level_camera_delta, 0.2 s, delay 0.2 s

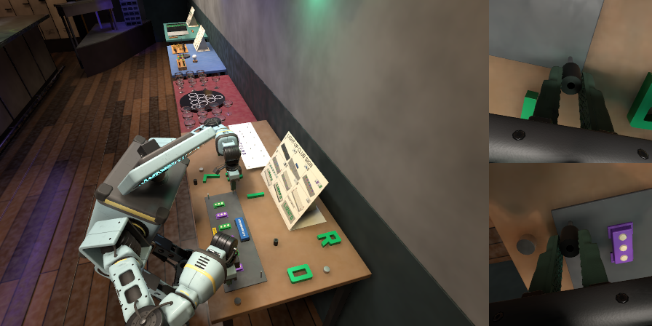R -79 951 512, 1 100 0, -27 1 96, 18. L -78 949 1010, -1 100 0, -27 0 96, 18. Base. Camera 1018, -1 62 78, 100 2 0

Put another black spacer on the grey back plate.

R500519500500500500483 L500499500500500500482 B500500500
